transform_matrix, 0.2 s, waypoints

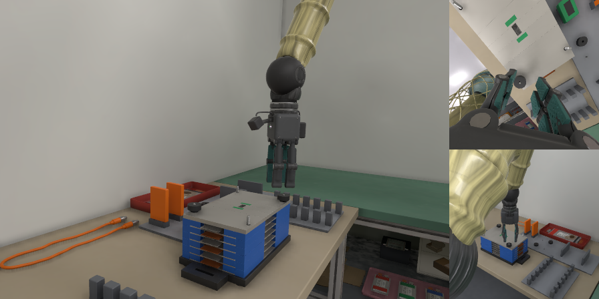R 656 -90 981, 0 0 -100, 36 -93 -1, 40. Base. Camera 596 612 1130, 27 -96 -13, -96 -27 3
matrix: 0.933 0.361 -0.003 0.656 0.361 -0.933 0.005 -0.090 -0.001 -0.006 -1.000 0.981; gripper: 0.040
base: 0.000 0.000 0.000

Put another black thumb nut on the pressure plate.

matrix: 0.873 0.487 -0.004 0.684 0.487 -0.873 0.005 -0.103 -0.001 -0.006 -1.000 0.984
